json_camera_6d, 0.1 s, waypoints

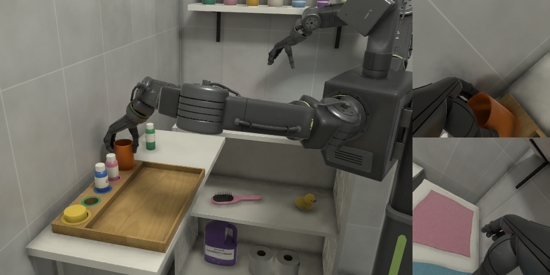R 292 -285 1475, -2 92 39, -79 -25 57, 81, tips 13 -10 103, 18 89 104, 3 90 105, -11 90 102, -24 88 86. L -235 31 1087, -2 92 39, 97 11 -21, 49, tips 13 -10 105, 17 -72 105, 3 -72 105, -11 -66 102, -23 -68 92. Base. Camera 538, 2 -92 -39
{"right": {"position": [0.292, -0.285, 1.475], "rotation": [-0.618, 0.295, -0.729, -0.786, -0.250, 0.565], "gripper": 0.081, "thumb": [0.013, -0.010, 0.103], "index": [0.018, 0.089, 0.104], "middle": [0.003, 0.090, 0.105], "ring": [-0.011, 0.090, 0.102], "little": [-0.024, 0.088, 0.086]}, "left": {"position": [-0.235, 0.031, 1.087], "rotation": [0.233, -0.375, 0.897, 0.972, 0.107, -0.208], "gripper": 0.049, "thumb": [0.013, -0.010, 0.105], "index": [0.017, -0.072, 0.105], "middle": [0.003, -0.072, 0.105], "ring": [-0.011, -0.066, 0.102], "little": [-0.023, -0.068, 0.092]}, "base": [0.000, 0.000, 0.000]}

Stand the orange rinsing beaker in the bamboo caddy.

{"right": {"position": [0.292, -0.285, 1.475], "rotation": [-0.618, 0.295, -0.729, -0.786, -0.251, 0.565], "gripper": 0.081, "thumb": [0.013, -0.010, 0.103], "index": [0.018, 0.089, 0.104], "middle": [0.003, 0.090, 0.105], "ring": [-0.011, 0.090, 0.102], "little": [-0.024, 0.088, 0.086]}, "left": {"position": [-0.235, 0.040, 1.090], "rotation": [0.234, -0.375, 0.897, 0.972, 0.107, -0.208], "gripper": 0.035, "thumb": [0.014, -0.028, 0.102], "index": [0.018, -0.060, 0.104], "middle": [0.004, -0.064, 0.104], "ring": [-0.011, -0.067, 0.102], "little": [-0.023, -0.068, 0.092]}, "base": [0.000, 0.000, 0.000]}
